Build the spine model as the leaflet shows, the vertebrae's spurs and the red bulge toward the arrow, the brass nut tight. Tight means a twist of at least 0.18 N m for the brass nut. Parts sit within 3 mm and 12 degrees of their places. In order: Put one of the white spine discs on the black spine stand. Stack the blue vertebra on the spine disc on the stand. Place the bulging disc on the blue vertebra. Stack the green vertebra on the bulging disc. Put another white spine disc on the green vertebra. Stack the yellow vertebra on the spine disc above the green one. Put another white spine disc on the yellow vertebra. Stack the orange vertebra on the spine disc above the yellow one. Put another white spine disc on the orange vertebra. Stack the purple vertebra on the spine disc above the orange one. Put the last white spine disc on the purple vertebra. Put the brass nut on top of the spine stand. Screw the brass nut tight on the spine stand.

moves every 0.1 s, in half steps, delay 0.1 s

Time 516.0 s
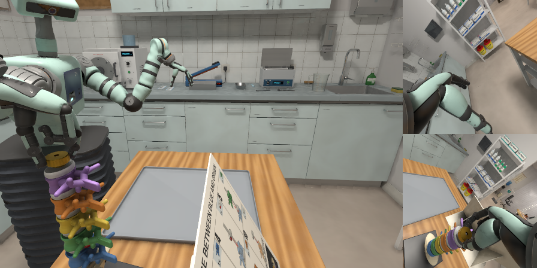C522 R450538320500600500596500527012t505522605i520557605m505538559e376537338 L476550538500600500402500482081t513510603i518411604m503410605e418567515

R497496502t510510498
Rt506500500i496500500
Rt504498500i498502500
Rt503496500i499504500
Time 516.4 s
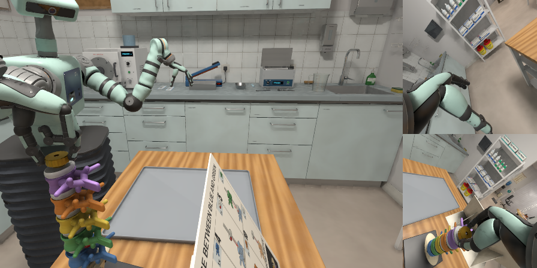C522 R450538320500600500596500527016t513520605i512559606m505538559e376537338 L476550538500600500402500482081t513510603i518411604m503410605e418567515

Rt499497500i501504500
Rt492499500i508502500
Rt485503499i514497499
Rt483507499i515493499
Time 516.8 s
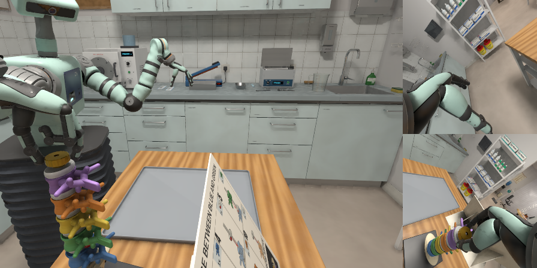C522 R450538320500600500596500527021t510517605i517562606m505538559e376537338 L476550538500600500402500482081t513510603i518411604m503410605e418567515

Rt489508499i509492500
Rt498509500i502492500
Rt506511500i496490499
Rt508511500i494490498
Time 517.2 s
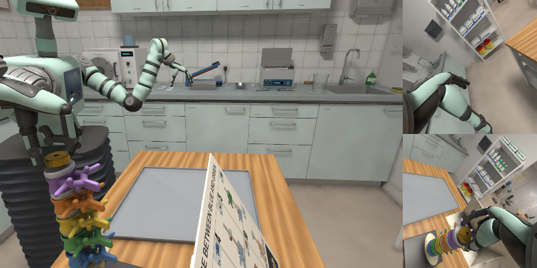C522 R450538320500600500596500527007t497526605i528553605m505538559e376537338 L476550538500600500402500482081t513510603i518411604m503410605e418567515

Rt509507500i495493498
Rt509506500i495494498
Rt509505499i494494497
Rt510505499i493494498
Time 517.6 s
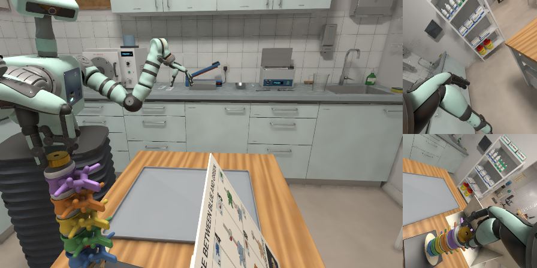C522 R450538320500600500596500527007t500526605i526553605m505538559e376537338 L476550538500600500402500482081t513510603i518411604m503410605e418567515

Rt511506498i493494497
Rt512507498i493494498
Rt512508498i493493498
Rt511510498i494492498
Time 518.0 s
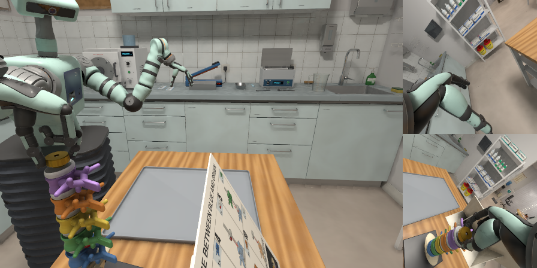C522 R450538320500600500596500527013t506521605i518557606m505538559e376537338 L476550538500600500402500482081t513510603i518411604m503410605e418567515

Rt509511498
Rt504500500i497501500
Rt503497500i499504500
Rt501496499i499504499
